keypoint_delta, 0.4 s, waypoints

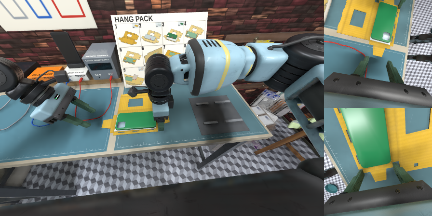R -8 367 236, 0 100 0, -10 0 100, 82. L -260 320 211, 47 88 5, 11 0 -99, 50. Base. Head -6 52. Camera 379, 0 79 62, 100 0 0

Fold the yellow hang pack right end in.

R502501500501500504501500496 L500500500499500500499500500 B500500500
